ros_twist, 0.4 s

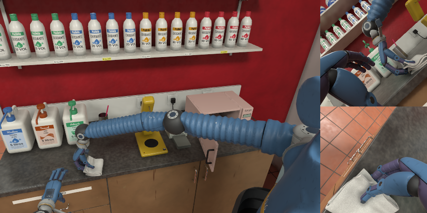R 959 -65 880, -35 -27 -90, 72 54 -44, 12, tips 15 29 144, 23 55 142, 6 56 142, -11 52 138. L 938 121 925, 41 -64 -65, -35 54 -76, 116, tips 15 27 139, 23 -111 142, 6 -111 142, -10 -112 137. Camera 176 569 1821, 42 -76 -50, -87 -49 3

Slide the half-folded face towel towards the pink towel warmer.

right_twist: {linear: {x: -0.001, y: -0.003, z: 0.011}, angular: {x: 0.02, y: -0.03, z: 0.00}}
right_gripper: {position: 0.000}
right_thumb: {thumb_x: 0.000, thumb_y: 0.000, thumb_z: 0.000}
right_index: {index_x: 0.000, index_y: 0.000, index_z: 0.000}
right_middle: {middle_x: 0.000, middle_y: -0.003, middle_z: 0.000}
right_ring: {ring_x: 0.000, ring_y: 0.000, ring_z: 0.000}
left_twist: {linear: {x: 0.000, y: 0.000, z: 0.000}, angular: {x: 0.00, y: 0.00, z: 0.00}}
left_gripper: {position: 0.116}
left_thumb: {thumb_x: 0.000, thumb_y: 0.000, thumb_z: 0.000}
left_index: {index_x: 0.000, index_y: 0.000, index_z: 0.000}
left_middle: {middle_x: 0.000, middle_y: 0.000, middle_z: 0.000}
left_ring: {ring_x: 0.000, ring_y: 0.000, ring_z: 0.000}
